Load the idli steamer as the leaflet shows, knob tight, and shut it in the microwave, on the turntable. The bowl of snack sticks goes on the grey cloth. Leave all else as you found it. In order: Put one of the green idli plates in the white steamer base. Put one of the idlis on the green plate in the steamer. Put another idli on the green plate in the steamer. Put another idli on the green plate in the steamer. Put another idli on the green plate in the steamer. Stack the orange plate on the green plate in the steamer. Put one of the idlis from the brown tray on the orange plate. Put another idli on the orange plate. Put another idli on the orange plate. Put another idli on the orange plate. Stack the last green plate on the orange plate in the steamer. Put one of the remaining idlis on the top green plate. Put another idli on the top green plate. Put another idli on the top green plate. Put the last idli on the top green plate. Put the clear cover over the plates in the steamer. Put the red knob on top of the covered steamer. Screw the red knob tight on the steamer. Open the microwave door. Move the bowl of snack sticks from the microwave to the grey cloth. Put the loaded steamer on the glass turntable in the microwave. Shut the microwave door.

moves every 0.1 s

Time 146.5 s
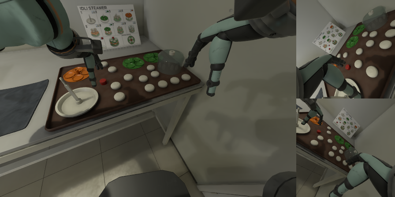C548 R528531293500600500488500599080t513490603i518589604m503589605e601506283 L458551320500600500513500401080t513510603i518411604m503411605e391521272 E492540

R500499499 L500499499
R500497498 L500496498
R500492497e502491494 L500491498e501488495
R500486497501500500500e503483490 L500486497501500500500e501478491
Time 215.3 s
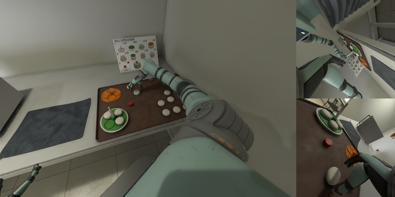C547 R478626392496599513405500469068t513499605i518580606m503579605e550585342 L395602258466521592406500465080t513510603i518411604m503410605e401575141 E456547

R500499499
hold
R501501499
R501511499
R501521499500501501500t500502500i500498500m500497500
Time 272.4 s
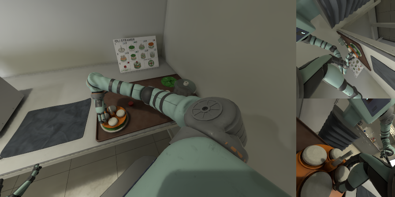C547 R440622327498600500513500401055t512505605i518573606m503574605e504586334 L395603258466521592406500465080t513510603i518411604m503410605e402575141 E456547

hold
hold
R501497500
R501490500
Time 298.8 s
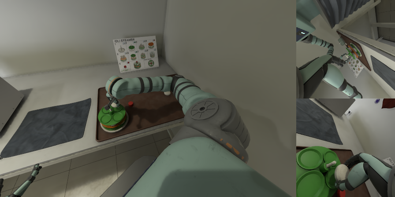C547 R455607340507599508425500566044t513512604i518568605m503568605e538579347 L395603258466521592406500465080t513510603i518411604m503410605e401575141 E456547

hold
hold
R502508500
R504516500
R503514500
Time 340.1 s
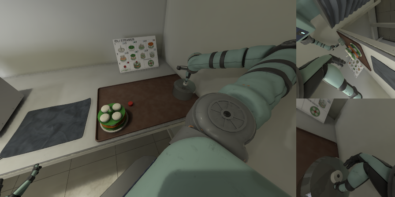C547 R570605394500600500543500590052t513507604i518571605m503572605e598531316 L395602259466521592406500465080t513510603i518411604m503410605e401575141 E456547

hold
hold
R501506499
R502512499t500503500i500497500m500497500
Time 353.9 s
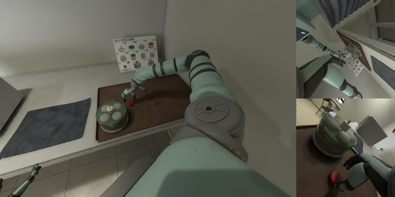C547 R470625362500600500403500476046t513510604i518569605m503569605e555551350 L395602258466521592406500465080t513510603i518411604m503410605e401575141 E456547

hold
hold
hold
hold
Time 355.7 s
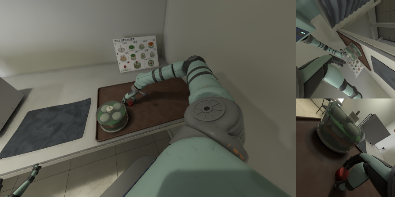C547 R470635362500600500403500476046t513510604i518569605m503569605e553556350 L395602258466521592406500465080t513510603i518411604m503410605e401575141 E456547

Rt500512500i500488500m500488500
Rt500502500i500498500m500499500
Rt500507499i500496499m500499499
Rt501513497i500493498m500497498
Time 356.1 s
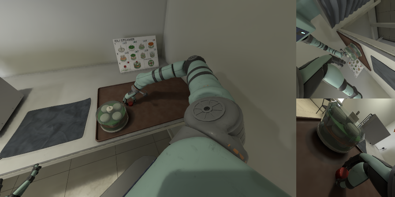C547 R470635362500600500403500476032t513517605i518561605m503562605e553556350 L395602258466521592406500465080t513510603i518411604m503410605e401575141 E456547

Rt501516496i500490497m500495498
Rt501509498i500494499m500497499
Rt501510498i499493499m500495499
hold
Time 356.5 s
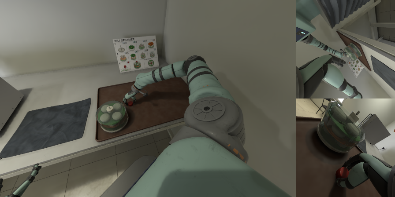C547 R470635362500600500403500476030t513519604i518561605m503562605e553556350 L395602258466521592406500465080t513510603i518411604m503410605e401575141 E456547

hold
R501487499500494500500
R502475499500488500500
R501468500500486500500i500492498m501496499
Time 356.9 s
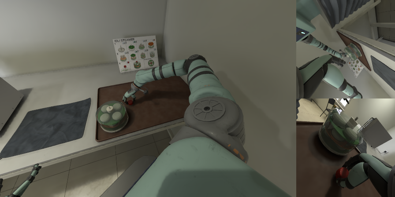C547 R470631362500600500405500470029t513519604i517560605m503561605e554555350 L395602258466521592406500465080t513510603i518411604m503410605e401575141 E456547

R499464500500484500500t500513497i500491498e497488501
R500462499500482500500t500515497i500490498m501495499e493485502
R501462499499482500500t501516496
R500464498499482500500
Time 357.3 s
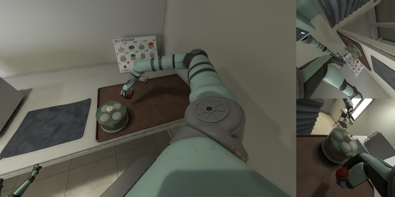C547 R470614362500600500417500444029t512519604i518560605m504561605e552549350 L395603258466521592406500465080t513510603i518411604m503410605e401575141 E456547

R499467496500482500500
R496473491500482500500
R492480486500482499500
R489485481500483499500
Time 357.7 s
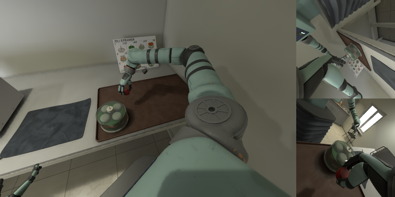C547 R468603359500600500435500424029t513519604i518560605m504562605e547547351 L395603258466521592406500465080t513510603i518411604m503410605e401575141 E456547

R488489477500483500500
R488491475500482500500
R488492473499482500500
R486494474499482500500
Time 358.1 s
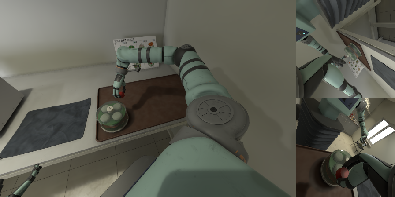C547 R463599349500600500455500410029t513519604i518560605m504562605e539546352 L395603258466521592406500465080t513510603i518411604m503410605e401575141 E456547

R485496476500483500500e472498500
R485497477500483500500
R485497477500482500500
R485497477500482500500
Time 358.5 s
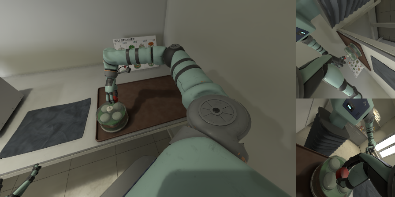C547 R455597338500600500485500401029t513519604i518560605m504562605e527546351 L395602258466521592406500465080t513510603i518411604m503410605e401575141 E456547

R486498478500483500500
R489499482500486500500
R493500487500489500500
R498501493500493500500t502512497i499492498
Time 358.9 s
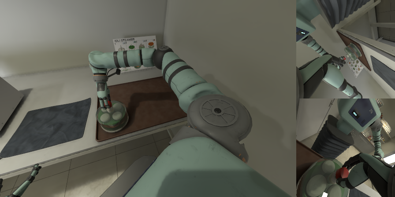C547 R450598330501600500507500400029t513519604i518560605m504562605e517547349 L395602258466521592406500465080t513510603i518411604m503410605e402575141 E456547

R500501497t502510498i499493498m500495499
hold
Rm500496499
hold
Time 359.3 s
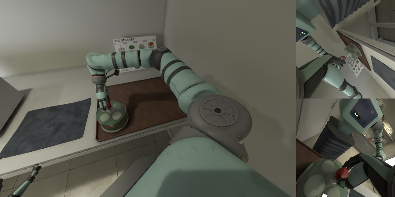C547 R449598329501600500509500400029t514518604i518560605m503561605e516547349 L395602258466521592406500465080t513510603i518411604m503410605e402575141 E456547

hold
hold
hold
R502499501
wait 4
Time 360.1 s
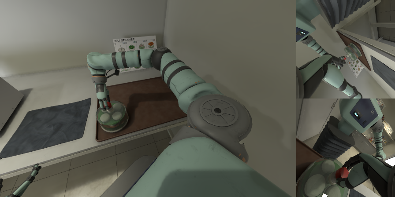C547 R449598330501600500509500400029t514518604i518560605m503561605e516547349 L395602258466521592406500465080t513510603i518411604m503410605e401575141 E456547

R502499500
R502500501
R502501502500499501500
R502502501
R501503500
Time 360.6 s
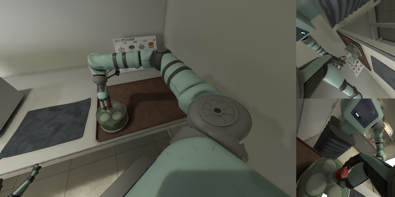C547 R450599330500600500510500401029t514518604i518560605m503561605e516548349 L395602258466521592406500465080t513510603i518411604m503410605e402575141 E456547

R501504500t499511498
R502504500
R502502499
R501498500i500493499
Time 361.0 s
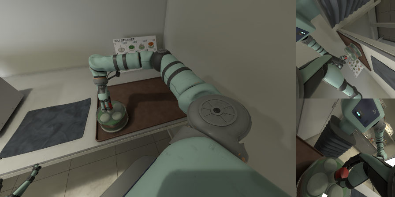C547 R450601330500600500510500400029t513518604i518560605m503561605e516549349 L395602258466521592406500465080t513510603i518411604m503410605e401575141 E456547

Rt500513497m500496499
hold
R501499499
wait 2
R501499499501506500500t499510498
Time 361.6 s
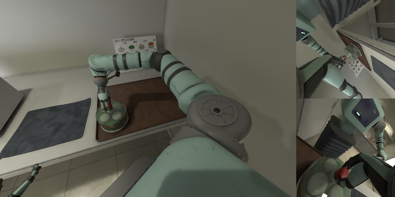C547 R450601330500600500510500400029t513519604i518560605m503561605e516549349 L395602258466521592406500465080t513510603i518411604m503410605e401575141 E456547

R501500499501514500500
R502500500500528500500
R502499500500541500500t500513497
R502499501500547501500t501514497i499492498m500495499
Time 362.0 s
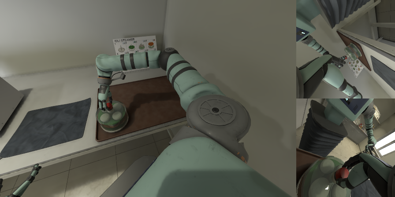C547 R450601330501600501469501405029t512518604i518560605m503561605e526549351 L395602258466521592406500465080t513510603i518411604m503410605e401575141 E456547

R502499501499548501500t502516496i499491498e536488503
R501499501499548501500m500494498
R501499502500548500500i499490498
R502499502500547500500
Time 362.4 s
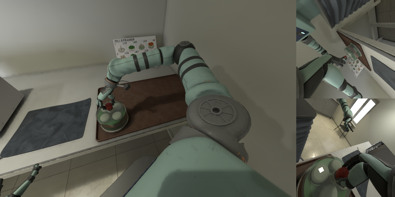C547 R449601331501600500413501450029t513520604i518561605m503562605e539542352 L395602259466521592406500465080t513510603i518411604m503410605e401575142 E456547

R502499501500546501500
R502499501500545501500
R503499502500546500500
R503499502500547500500
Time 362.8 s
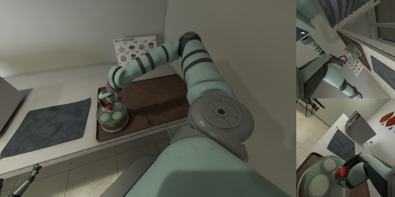C547 R450601330501600499401501517029t513520604i518561605m503562605e540535351 L395603259466521592406501465080t513510603i518411604m503410605e402575142 E456547

R503500502501548501500
R503500501501548500500
R503500501501548500500t500512498i499490498m501494499e457488493
R503500502501548500500t500505499i500496499m500498499
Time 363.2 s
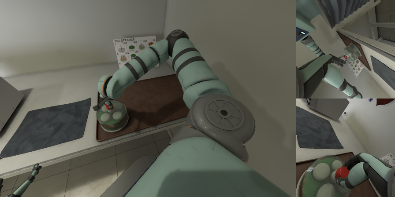C547 R450601330500600498431501572029t514520604i518561605m503562605e526532350 L395602259466521592406500465080t513510603i518411604m503410605e402575142 E456547

R503500502501547499500t499500500i500501500m500501500
R503499501501537499500t499499500
R503498501501522499500t499499500i499502500m500503500
R502498500500506499500t500499500i500502500m500503500
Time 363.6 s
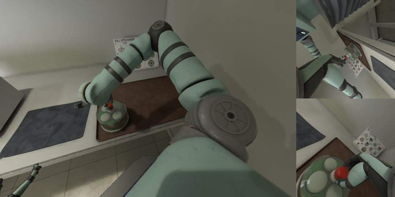C547 R450601331499600499487501599033t513517604i518563605m503563605e511526344 L396602259466521592406500465080t513510603i518411604m503410605e402575141 E456547

R501499500500492500500t500496500i500504500m500505500
R501499500500476500500t500493500i500505500m500505500
R501499500500461500500
R502499500500454501500
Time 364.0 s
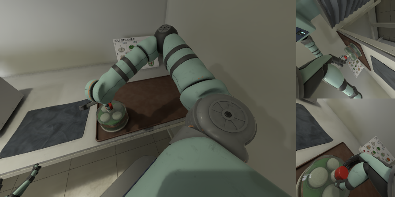C547 R450601331501600499455501590044t513512604i518568605m503568605e519531348 L395602258466521592406500465080t513510603i518411604m503410605e402575141 E456547

R502499500500453501500e545515511
R502499500500453501500
R502498500500453501500
R502499500500452501500
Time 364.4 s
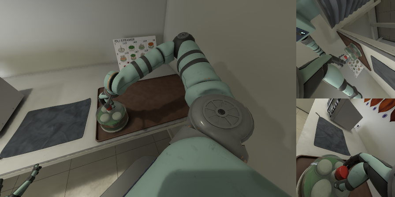C547 R450602330501600499408502538046t513510604i518569605m503569605e536536351 L395602258466521592406500465080t513510603i518411604m503410605e401575141 E456547

R501499500500452501500
R500498500499453501500
R500497501499455501500
R500497501500455502500
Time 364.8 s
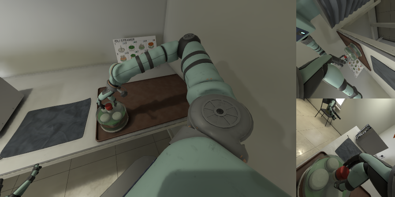C547 R450602330502600500405502469046t513510604i518569605m503569605e540538351 L395603259466521592406500465080t513510603i518411604m503410605e401575141 E456547

R501498500499454501500t500502500i500499500m501499500
R501498499499453500500t500506500i500493500m501494500
R500498499499453501500i500489500m500490500
R500498499500463501500t499505500i500495500m500496500
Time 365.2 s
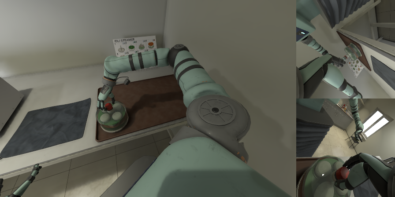C547 R450602330500600500441501419039t513513604i518565606m504565605e531547352 L395602258466521592406500465080t513510603i518411604m503410605e401575141 E456547

R501498499500477500500t499504500i500499500m500501500
R502499500500493499500t500504500
R503500500500507500500t500504500
R503500500500523500500t500504499i499495499m500498500e516493502
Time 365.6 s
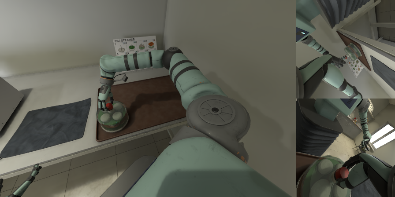C547 R450602330500600500461500408033t513518605i518563606m504565605e529548351 L395603258466521592406500465080t513510603i518411604m503410605e402575141 E456547

R501499500500537500500t501508498i499492498m500496499
R501499500500544500500t501508498i499492498m500496499
R501498500500547500500t501509498i500491498m500496499
R501498501500546501500t501511498i499490498
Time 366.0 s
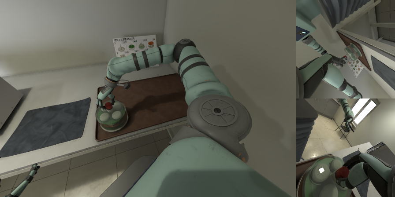C547 R450601330501600500414501448030t513519604i518562605m503563605e538540352 L395601258466521592406500465080t513510603i518411604m503410605e401574141 E456547

R502498501500544501500t501512497i499489498m500495499
R502498500500543500500t501513497i499488498
R502498501500544500500
R502498501500545501500
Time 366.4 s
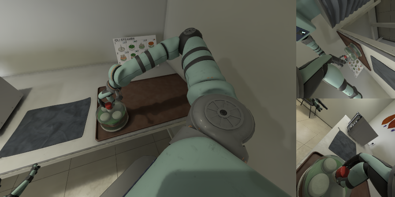C547 R450601330501600499401502512029t513520604i518562605m503563605e539532350 L395601258466521592406501465080t513510603i518411604m503410605e401574141 E456547

R502498501501546501500
R502498501501548500500
R502498501500548500500
R502498501501547500500t500507499i499493499m500498500
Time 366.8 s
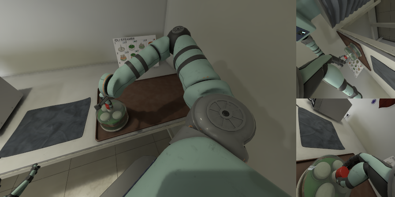C547 R450601330500600498427501569029t513520604i519561606m503562605e527530349 L395601258466521592406500465080t513510603i518411604m503410605e401574141 E456547

R502499501501546500500t500501500i500499500m500499500
R502499500501540500500t500499500i500501500m500501500
R503498500501527499500t499499500i500502500m500502500
R503498501500512500500t499499500i500502500m500503500
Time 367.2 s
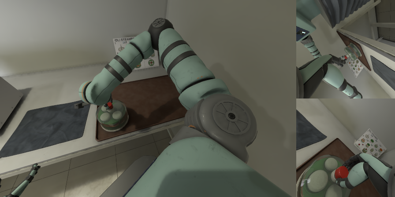C547 R450601331500600499485501599033t514517605i519563606m503563605e511524344 L396601258466521592406500465080t513510603i518411604m503410605e402574141 E456547

R502498501500498500500t500499500i500503500m500504500
R501499500500483500500t500493500i500505500m500506500
R501499500500467500500t499492499m500504500
R502499500500457500500t499494500i499503500m500502500
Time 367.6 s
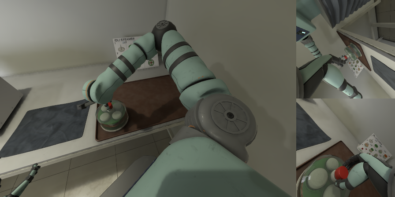C547 R450600331500600499470501595041t513513605i519567606m503568605e517527346 L396601258466521592406500465080t513510603i518411604m503410605e401574141 E456547

R502499500500453501500t500498500e546516514
R502499500500452501500
R502498500500452501500
R502500500499453501500
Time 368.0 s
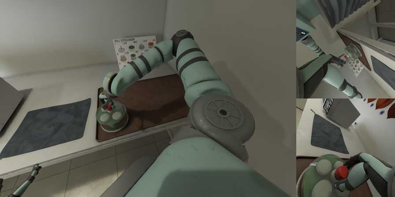C547 R450602331501600500410501544046t513510604i518569606m503569605e534534350 L395602258466521592406500465080t513510603i518411604m503410605e401575141 E456547

R501499499499454501500
R500498500499455501500
R500497501500456501500e506511502
R500497501500456502500
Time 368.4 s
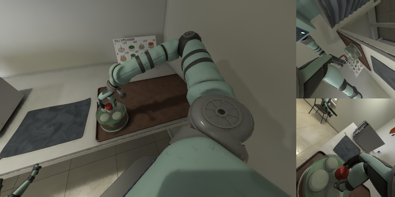C547 R450602331502600501403502477046t513510604i518569606m503569605e540536351 L395602259466521592406500465080t513510603i518411604m503410605e401575141 E456547

R501498500499454501500
R501498499499453500500t500504500i500496499m500496500
R501498499499453500500t500510500i500491499m500491500
R500499499499457501500t500503500i500499500m500499500
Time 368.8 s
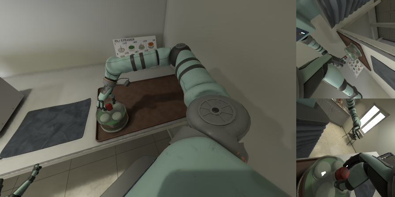C547 R450602331500600501441501419039t513513605i518565605m503565605e533546352 L395603258466521592406500465080t513510603i518411604m503410605e401575141 E456547

R500499499500470500500t500508499i500497500m500499500
R501499499500484500500t501513497i500492499m500496499
R502498499500493500500t501516497i499489498m500494499
hold
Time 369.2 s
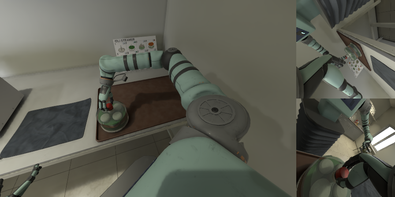C547 R450602330500600500469500405030t513519604i518561605m503562605e527549351 L395603258466521592406500465080t513510603i518411604m503410605e402575141 E456547

Rt501515497i500490498m500495499
hold
R501499499500502500500t501515496m501494499
R501499499500507500500
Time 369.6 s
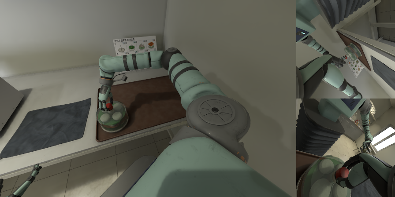C547 R450602330500600500468500405029t513519604i518561605m503562605e527549351 L395603258466521592406500465080t513510603i518411604m503410605e402575141 E456547

R502499499500516500500
R502500499500530500500e522491502
R502500499500542500500
R502499500500546500500
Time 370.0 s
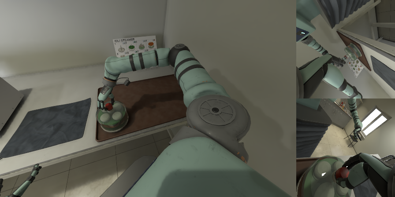C547 R450602330500600500431501427029t512519604i519560605m504562605e535545352 L395602258466521592406500465080t513510603i518411604m503410605e401575141 E456547

R502499500500547500500
R502499500500546500500
R502499501500544500500
R502499501500544500500
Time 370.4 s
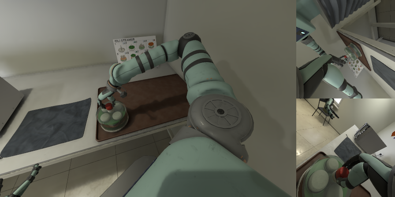C547 R450602331501600500401501489029t512520604i519561605m504562605e540535351 L395602259466521592406500465080t513510603i518411604m503410605e401575142 E456547

R502499501500545501500
R503499501500546501500
R503499501500547500500t503514497
R502500501501548500500
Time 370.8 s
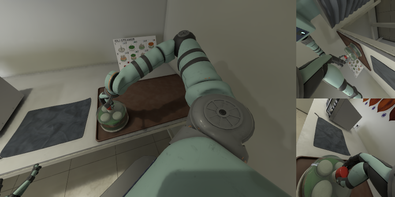C547 R450602330500600498417501555029t514520604i519561605m504562605e533534351 L395602259466521592406500465080t513510603i518411604m503410605e401575141 E456547

R502500501501547500500t501511498i499492499m500495499
R503499501501547499500t499504500i499497500m500499500e455482488
R503499501501545499500t498500500i500501500m500501500
R503499501501533499500t498499500m500502500
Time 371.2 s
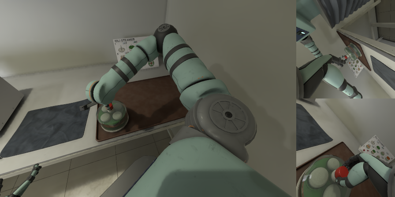C547 R450602331499600499473501596031t515519605i519563606m504562605e515528346 L395602259466521592406501465080t513510603i518411604m503410605e402575141 E456547

R503498501501518499500t499499499i500501500m500503500
R502498501501503500500t499498499i500502500m500503500
R501499500500489500500t500494500i500505500m500506500
R501499500500473500500t499492500i499505500m500504500
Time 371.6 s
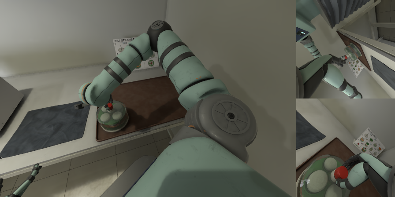C547 R450602331500600499481501598037t513516604i519565605m504566605e512526345 L396602259466521592406500465080t513510603i518411604m503410605e402575141 E456547

R502499500500460500500t499494500i499503500
R502499500500454501500
R502498500500452501500
R503498500500452501500
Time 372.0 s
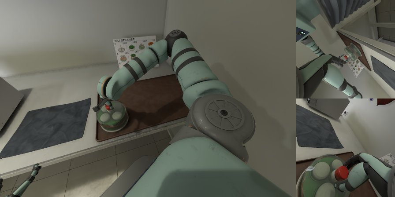C547 R450602331501600499431501572046t513510604i518568605m504569605e529534350 L395602258466521592406500465080t513510603i518411604m503410605e401575141 E456547

R502499500500453501500e534503502
R501499500499454501500
R500498500499454500500
R500497500500455501500
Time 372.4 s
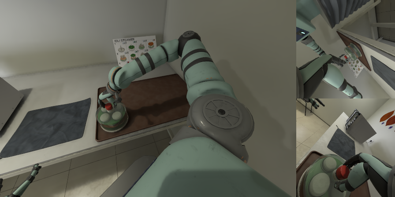C547 R450602330502600500400502509046t513510604i518568605m504569605e539534350 L395602258466521592406500465080t513510603i518411604m503410605e401575141 E456547

R500496501499455502500
R500497501499455501500
R501498500499454501500t500503501i500498500m500498500
R501499499499453501500t500506501i500493500m500493500
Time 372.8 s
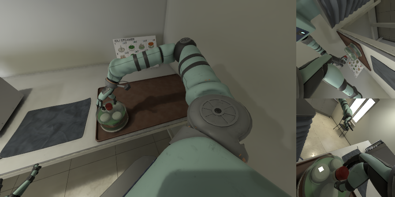C547 R450602331501600501423501437045t513510604i518568605m504568605e537542352 L395602258466521592406500465080t513510603i518411604m503410605e401575141 E456547

R500499498499454501500t500506500i500495500m500493500
R500498498500464500500t500505500i500494500
R500498499500478500500t500505500i500494500m500501500
R501499499500494500500t500504500
